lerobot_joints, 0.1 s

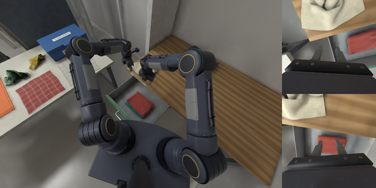R joints -30 69 5 73 -33 51 72, 504 95 897, 7 -2 -100, -28 -96 0, 43. L joints 23 59 27 69 -48 59 -33, 601 266 897, 4 -5 -100, -77 -64 0, 42. Torso joints 589. Base. Head 15 62. Camera 36 18 1584, 45 12 -88, 26 -97 0
{"right_j1.pos": -29.8, "right_j2.pos": 68.7, "right_j3.pos": 5.3, "right_j4.pos": 73.4, "right_j5.pos": -33.2, "right_j6.pos": 51.2, "right_j7.pos": 71.7, "right_grip.pos": 39, "left_j1.pos": 22.6, "left_j2.pos": 59.0, "left_j3.pos": 27.0, "left_j4.pos": 69.4, "left_j5.pos": -47.6, "left_j6.pos": 59.1, "left_j7.pos": -32.7, "left_grip.pos": 38, "t1.pos": 589.3, "forward.pos": 0.0, "left.pos": 0.0, "turn_left.pos": 0.0, "pan.pos": 15.0, "tilt.pos": 62.0}

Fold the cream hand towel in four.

{"right_j1.pos": -29.9, "right_j2.pos": 68.5, "right_j3.pos": 5.3, "right_j4.pos": 73.6, "right_j5.pos": -33.2, "right_j6.pos": 51.2, "right_j7.pos": 71.9, "right_grip.pos": 39, "left_j1.pos": 22.6, "left_j2.pos": 58.7, "left_j3.pos": 27.0, "left_j4.pos": 69.8, "left_j5.pos": -47.7, "left_j6.pos": 59.0, "left_j7.pos": -32.6, "left_grip.pos": 38, "t1.pos": 589.4, "forward.pos": 47.0, "left.pos": 0.0, "turn_left.pos": 0.0, "pan.pos": 14.8, "tilt.pos": 61.9}
